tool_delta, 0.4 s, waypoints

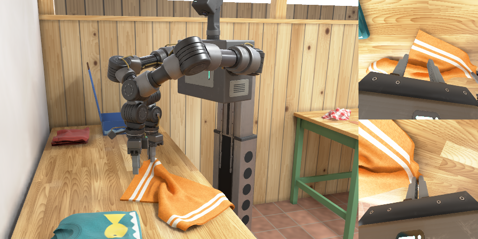R -123 523 1394, 0 100 0, -71 0 71, 5. L -157 464 1143, 0 100 0, -3 0 100, 49. Base. Camera 590, 0 24 97, 100 0 0

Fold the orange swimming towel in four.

R500500500500500500498 L521504531500501531501 B500500500
